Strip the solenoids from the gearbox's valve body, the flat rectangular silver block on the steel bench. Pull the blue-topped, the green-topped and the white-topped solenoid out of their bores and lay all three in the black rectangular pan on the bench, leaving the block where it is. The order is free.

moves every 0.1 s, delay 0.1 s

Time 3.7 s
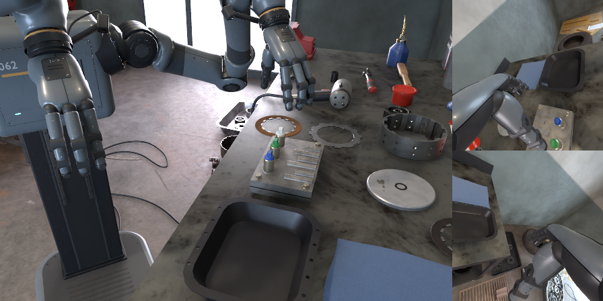C532 R444571377500600500545500411096t517487622i529606624m506607625r482607621e351542370 L525578441500600501456499590096t517513622i529394623m506393625r482393621e501596520

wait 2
Lr501511502
Lr504542495
Lr505563468
Lr504552450
Lr501525456
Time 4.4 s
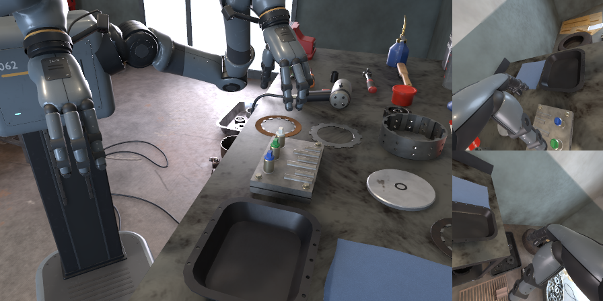C532 R444571377500600500545500411096t517487622i529606624m506607625r482607621e351542370 L525578441500600501456499590096t517513622i529394623m506393625r486436615e501596520

hold
Lr500501493
Lm500501500r500499495
L503503505498500503500t500494502i499506501m500506500r500499496e496503505
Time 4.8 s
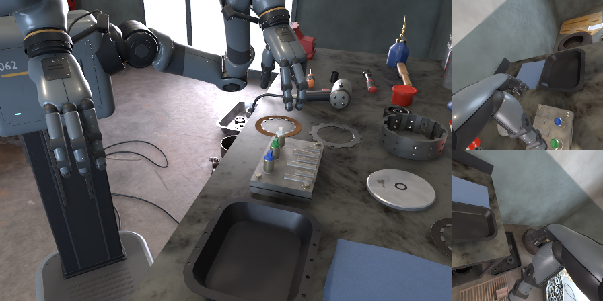C532 R444571377500600500545500411096t517487622i529606624m506607625r482607621e351542370 L525578441500600501456499590096t517513622i529394623m506393625r487461571e501596520

L507508513496499507500t500489502i499511501m500512500e490507513
L512512520494498511500t500488502i499511501m500512500e485509520
L515515525492497514500t500488500i499512500m500512500e482511521
L517518529491497516500t500490499i499512500m500512500e480511523
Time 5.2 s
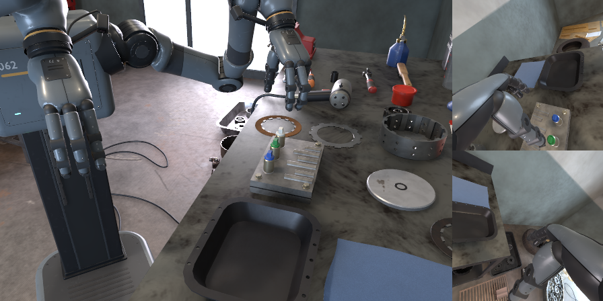C532 R444571377500600500545500411096t517487622i529606624m506607625r482607621e350542370 L528581445490599495454500589083t517503624i528404625m506404625r487460567e497599525

L519520532491498516500t500491499i499511500m500512500e480511520
L519522533491497515500t500489500i499511500m500512500e481514511
L519524533491497515500t500497500i500501500m500501500
L518527531492498515500t500486499i500505499m500505499r500500498e485510508
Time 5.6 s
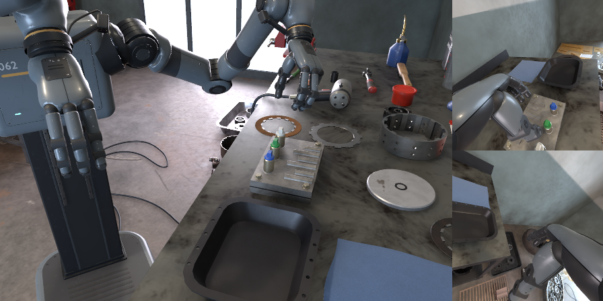C532 R444571377500600500545500411096t517487622i529606624m506607625r482607621e351542370 L536591460465591478450502586053t517489624i527420625m506420625r487460567e486607533

L517529529492498515500t500499500i500503500m500503500r500500499e487503512
L514530525492497515500t500496500m500505500e489505507
L510531519492497515500t500490499i500506500m500505499e491510500
L506529512492497514500t502474495i499512498m500511497r500500497
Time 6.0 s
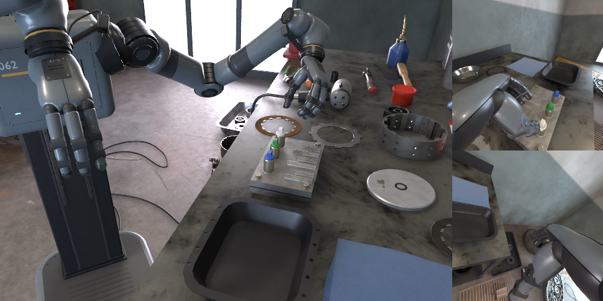C532 R444571377500600500545500411096t517487622i529606624m506607625r482607621e351542370 L542603472446577465446501584045t517484623i526423625m506423624r487460566e481610535

L503523506493498512500t500497500i500502500m500502500r500500501
L501514502496499508500t500509501i500496500m500497501
L500506500
hold
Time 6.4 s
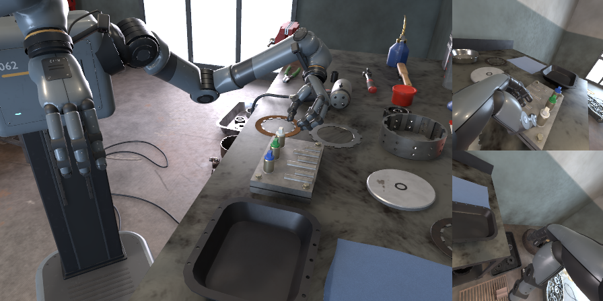C532 R444571377500600500545500411096t517487622i529606624m506607625r482607621e351542370 L543612474436564457444500583036t517478623i526426624m506426624r487460566e479613534

hold
L498501499500500500500
L491508494
L483515489
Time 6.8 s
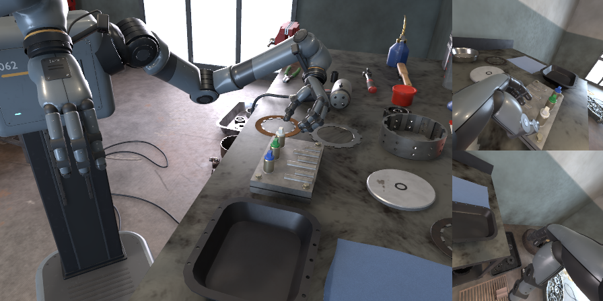C532 R444571377500600500545500411096t517487622i529606624m506607625r482607621e351542370 L542612474437564457444500583042t517483623i526424624m506424624r487460567e479613534

L482516488
L484514490
L488511493
L493508495
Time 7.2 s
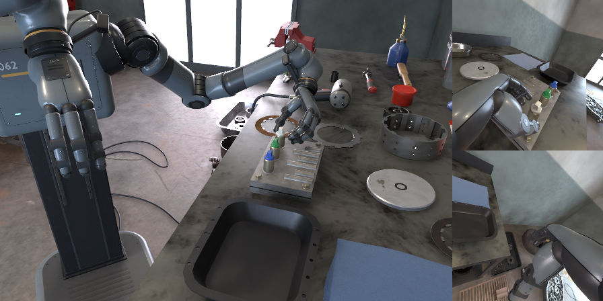C532 R444571377500600500545500411096t517487622i529606624m506607625r482607621e351542370 L535618469437564457444500583043t517483623i526424624m506424624r487460567e473617534

L497503498
hold
L499500500
hold
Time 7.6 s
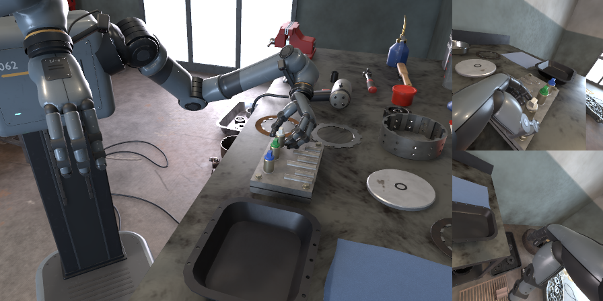C532 R444571377500600500545500411096t517487622i529606624m506607625r482607621e351542370 L533620468437564457444500583043t517483623i526424624m506424624r487460567e471619534

Lt500497500i500502500m500502500
Lt500492500i499508500m500508500
Lt500488500i499511500m500511500
Lt500489500i499511500m500511500
Lt500490500i499511500m500511500
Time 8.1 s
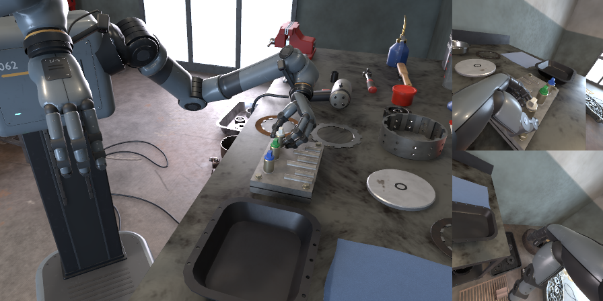C532 R444571377500600500545500411096t517487622i529606624m506607625r482607621e351542370 L533620468437564457444500583029t517476623i526431624m506431624r487460567e471619534

Lt500501500i500502500m500499500
Lt501487496i500505498m500505497r500500498
Lt503471488i499512494m500511493r500500497
L500499500t505461482i499518493m500517492
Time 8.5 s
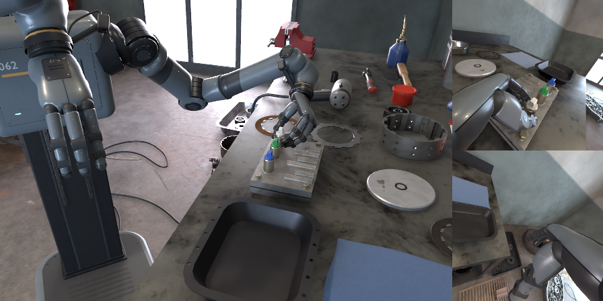C532 R444571377500600500545500411096t517487622i529606624m506607625r482607621e351542370 L533620468437564457444500583020t517473624i525436625m506436624r487460566e471619534

L501496500t505464482r500500497
L501491499t505463482i498520493m500518492r500500497
L501486499
L500485500i498521492m500519491r500500497
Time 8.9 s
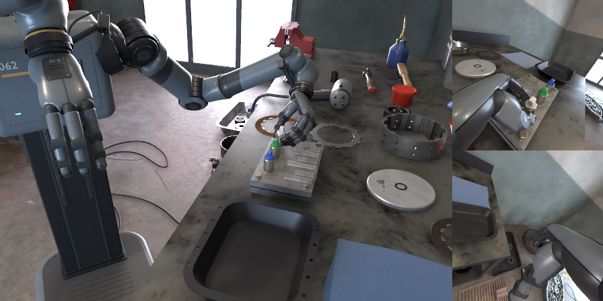C532 R444571377500600500545500411096t517487622i529606624m506607625r482607621e351542370 L533619468437564457444500583017t516469622i525435624m506436624r487460562e471618534

L499484501t506464483
L499484500
L500490500r500499497
L500496500
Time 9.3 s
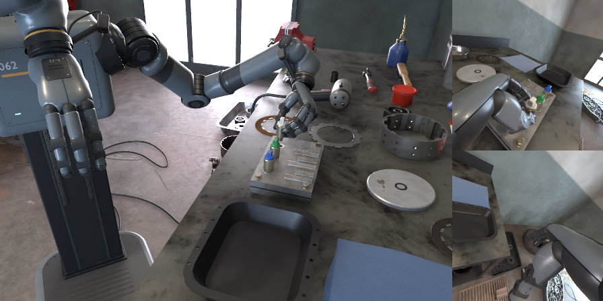C532 R444571377500600500545500411096t517487622i529606624m506607625r482607621e351542370 L533612468437564457444500583017t516469623i525436624m506436624r487460560e473617535

hold
hold
L499488498501501496500r500499499
L498476495502502492500
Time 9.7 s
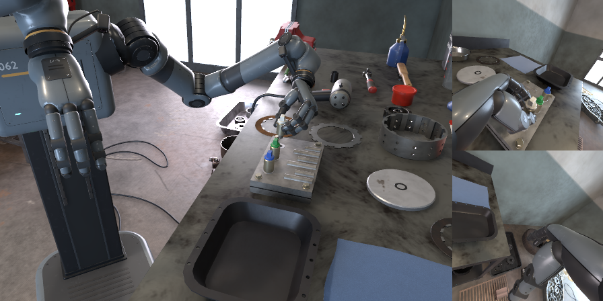C532 R444571377500600500545500411096t517487622i529606624m506607625r482607621e351542370 L533611468437564457444500583017t516469623i525436624m506436624r487459557e473616535

L497471487503503487500
L495473478503504484500
L493479467503504483500
L491487460504504483500
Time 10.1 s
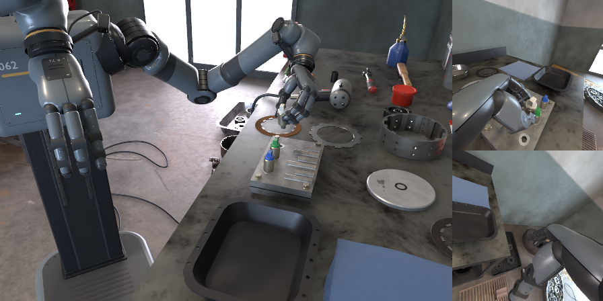C532 R444571377500600500545500411096t517487622i529606624m506607625r482607621e351542370 L533601462448577463448506585017t517469623i525436624m506436624r486458556e478613535

L490493457504504482500
L490498456503504482500
L490502456503504482500
L490505456503504482500
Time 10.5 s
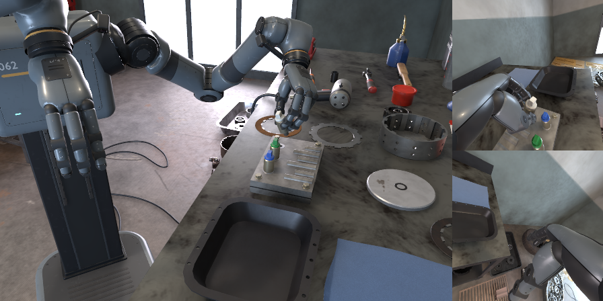C532 R444571377500600500545500411096t517487622i529606624m506607625r482607621e351542370 L530598444468590471457513589017t517469623i525436624m506437624r486458556e484610531

L490507456503504482500
L490509456503504482500
L490511457503504482500
L491512458503505482500
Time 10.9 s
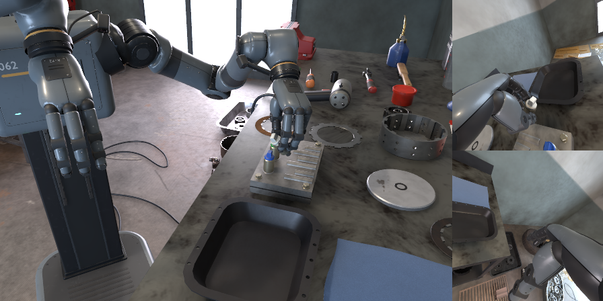C532 R444571377500600500545500411096t517487622i529606624m506607625r482607621e351542370 L526602423494598479469518593017t517469623i525436624m506437624r486458556e493605525

L491513458503505481500
L491515458503504482500
L491518459503504482500
L491521461503504482500
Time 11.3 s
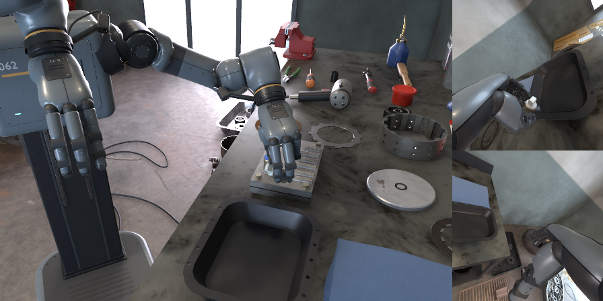C532 R444571377500600500545500411096t517487622i529606624m506607625r482607621e351542370 L523608404520597484481519596017t517469623i525436624m506437624r486458556e501599516

L491525463503504482500
L493528466503504482500
L494530472503505482500
L495531481503505482500
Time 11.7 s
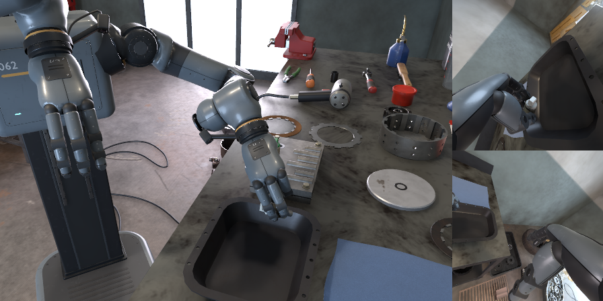C532 R444571377500600500545500411096t517487622i529606624m506607625r482607621e351542370 L521619389544589488492517598017t517469623i525436624m506437624r486458556e503602504

L496528489503504485500
L497522496502503489500
L498514499501502494500
L499509500
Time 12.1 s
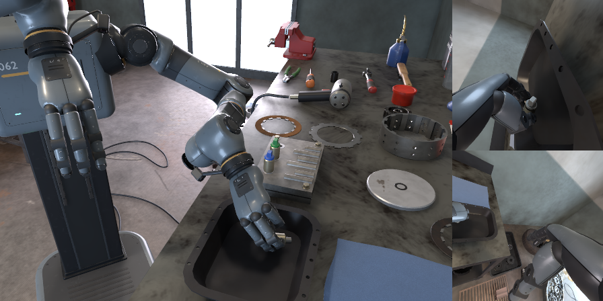C532 R444571377500600500545500411096t517487622i529606624m506607625r482607621e351542370 L520629384561579489501514599017t517469623i525436624m506437624r486458556e501606502

L500504500
hold
hold
Lt505472489i499517494m500514494
Lt501490497i500506498m500505498
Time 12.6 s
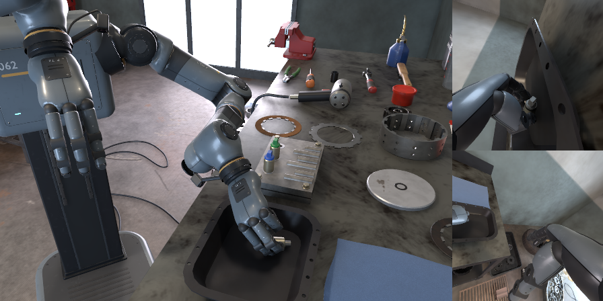C532 R444571377500600500545500411096t517487622i529606624m506607625r482607621e351542370 L520630384561578488501514599017t517469623i525436624m506437624r486458556e501606502

Lt500501500i500499500m500499500
Lt500501500
Lt500501500i500498500m500498500
Lt500501500i500497500m500498500
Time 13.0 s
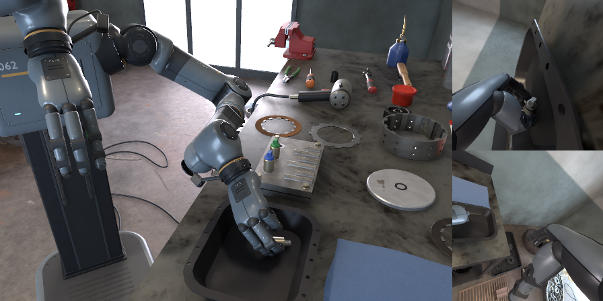C532 R444571377500600500545500411096t517487622i529606624m506607625r482607621e351542370 L520630384561578488501514599021t516472623i525434624m506435624r486458556e501606502

Lt501506500i501494500m500494500r500501502
Lt501509500i501491500m500492500r500501505
Lt501510500i501491500m500494500r500500506
Lt501509501i500497500m500498501r500501506
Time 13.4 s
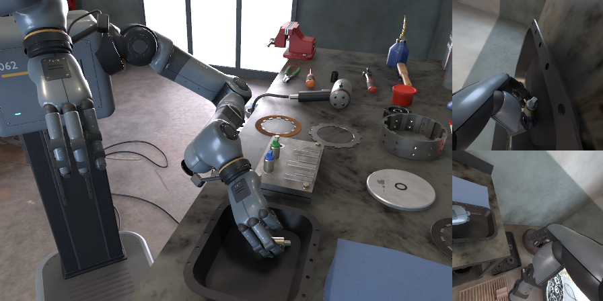C532 R444571377500600500545500411096t517487622i529606624m506607625r482607621e351542370 L520630384561578488501514599029t516474622i526429624m506430624r487459558e501606502

Lt502507501i500502500r500501505
Lt502506501r500501504
Lt503505501
hold
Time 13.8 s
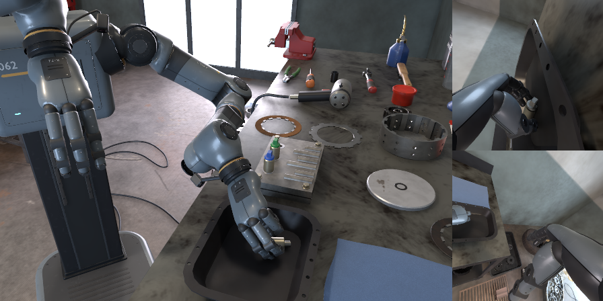C532 R444571377500600500545500411096t517487622i529606624m506607625r482607621e351542370 L520630384561578488501514599037t516481623i526427624m506427625r487460566e501606501

Lt503503502
L501503501t503507501i500496500m500496499
L501497501500499503500t503508501m500496500
L502489502499498506500t503508500
L503478505497497511500t502504500
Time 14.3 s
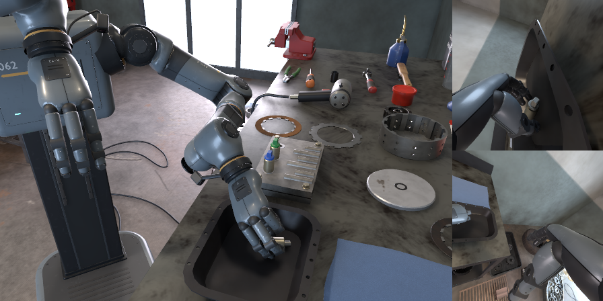C532 R444571377500600500545500411096t517487622i529606624m506607625r482607621e351542370 L520628384558580489499514599047t518487624i526424624m506424625r487459566e502605502

L504471509496496515500t499497500
L505468516496495517500t498495500
L507469523497495518500
L509474529497496518500
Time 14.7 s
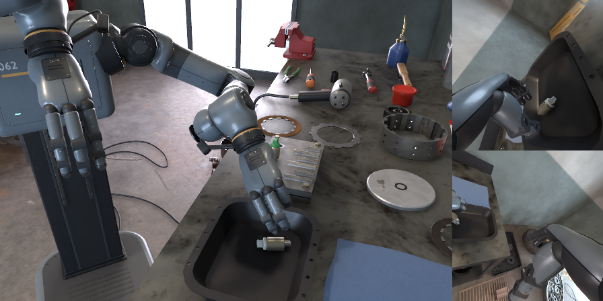C532 R444571377500600500545500411096t517487622i529606624m506607625r482607621e351542370 L521617390541590487490519598045t517485624i526424624m506424625r487459566e503601505

L510479533496496518500
L510483536496496518500
L511486537497495518500
L511489538497495518500
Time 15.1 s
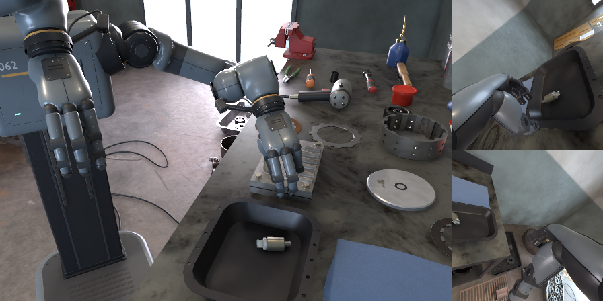C532 R444571377500600500545500411096t517487622i529606624m506607625r482607621e351542370 L525608404516597483479521596044t517484624i526424624m506424625r487459566e501598517

L512492539497496518500
L512494539497496518500
L512496539497495518500
L512498540497495518500
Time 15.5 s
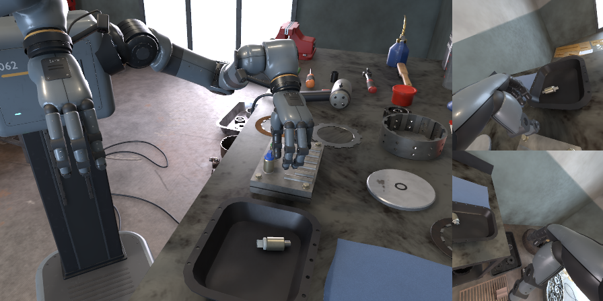C532 R444571377500600500545500411096t517487622i529606624m506607625r482607621e350542370 L528604421491597477467519593044t517483624i526424624m506424625r487459566e494603526

L512500540497496518500
L512502540497496519500
L513503540497496518500
L512506540497495518500
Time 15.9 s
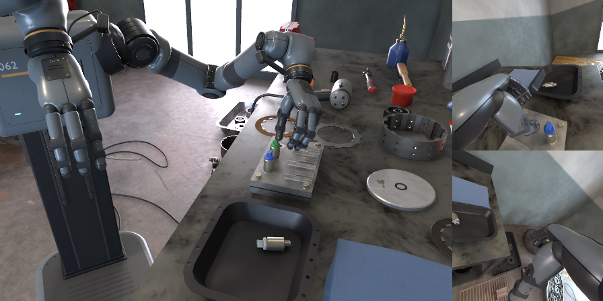C532 R444571377500600500545500411096t517487622i529606624m506607625r482607621e351542370 L533604441465588469456513589043t517483624i526424624m506424625r487459566e485608532

L511509539497495519500
L511512535497496519500
L510514529497496518500
L507516521497496516500
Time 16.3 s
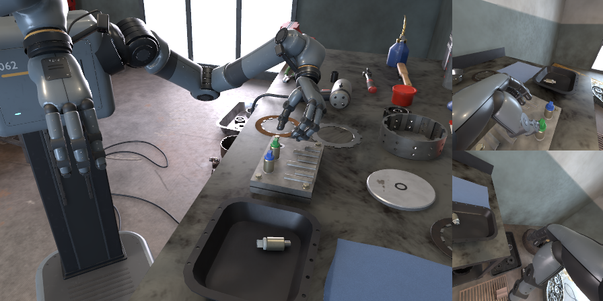C532 R444571377500600500545500411096t517487622i529606624m506607625r482607621e351542370 L536607454447575462448506585044t517483624i526424624m506424625r487459566e481611534

L504515514497497514500
L502509507498498508500
hold
L500500500501500500500
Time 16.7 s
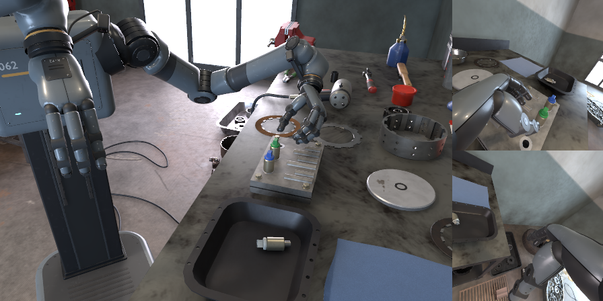C532 R444571377500600500545500411096t517487622i529606624m506607625r482607621e351542370 L537612460437564456444500583044t517483624i526424624m506424625r487459566e478613534

hold
L498502499
L492508495
L486514491
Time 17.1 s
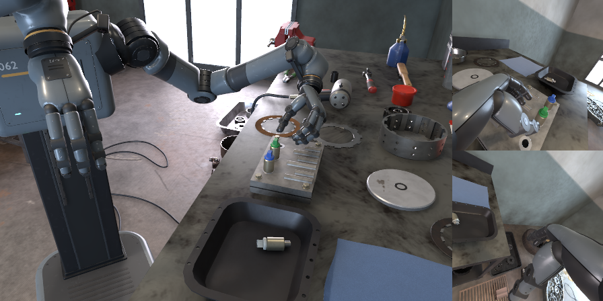C532 R444571377500600500545500411096t517487622i529606624m506607625r482607621e351542370 L536613459437564457444500583044t517483624i526424624m506424625r487459566e477614535

L484516489
L485515490
L489511493
L492507495
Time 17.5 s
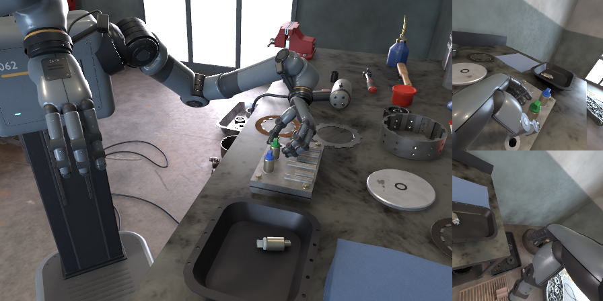C532 R444571377500600500545500411096t517487622i529606624m506607625r482607621e351542370 L530619455437564457444500583044t517483624i526424624m506424625r487459566e473616535

hold
L499501499
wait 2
Lt500497500i500502501m500503500
Lt500491500i499508501m500509500
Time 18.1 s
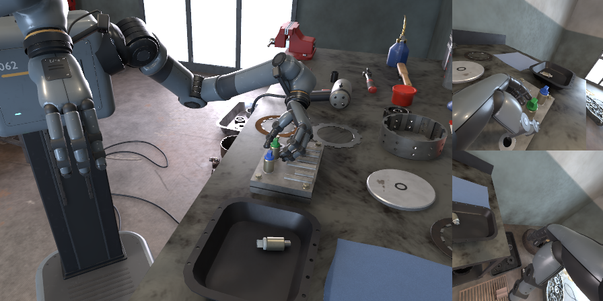C532 R444571377500600500545500411096t517487622i529606624m506607625r482607621e351542370 L529620454437564457444500583043t517483624i526424625m506424625r487459566e471617535

Lt500488500i499512500m500512500
Lt500488500i499514500m500513500
Lt500488500m500511500
Lt500501499i499507499m500506499
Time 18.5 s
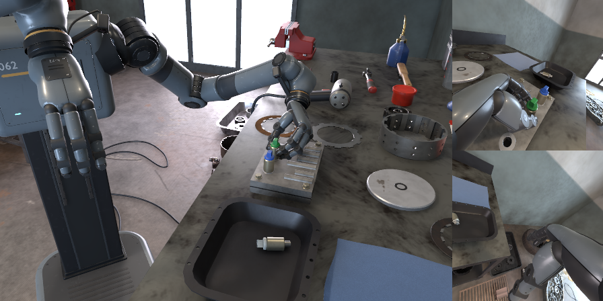C532 R444571377500600500545500411096t517487622i529606624m506607625r482607621e351542370 L529620454437564457444500583020t517473624i525436625m506436625r487459566e472617535

Lt501491497m500504498
Lt503475491i499513495m500510494r500500498
Lt505461483i499518492m500516491r500500497
Lt506458480i498520491m500518490
